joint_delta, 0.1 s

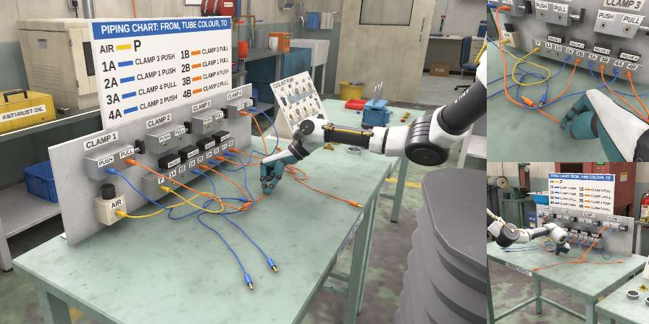R joints 15 38 72 65 -53 0, 514 -431 14, 9 46 -88, 98 -19 0, 0, tips 17 42 124, 17 49 125, 6 45 63, -10 43 56, -22 42 51. Torso joints 389. Base. Camera 268 563 528, 29 -88 -38, -95 -31 1

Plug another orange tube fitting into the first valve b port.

R501499498500500498500t499510496i502490496m500500500r500500500l500500500 B500500500
